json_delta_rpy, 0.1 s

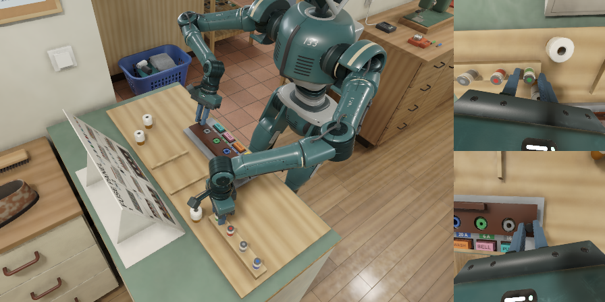R 407 -143 64, 34 9 -93, 26 -97 0, 17. L 593 239 54, 0 0 -100, -25 -97 0, 37. Base. Camera 910 639 873, -44 -53 -73, -80 59 5

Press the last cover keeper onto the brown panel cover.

{"right": {"position": {"x": 0.0, "y": -0.2, "z": -3.7}, "grip": 0.00}}
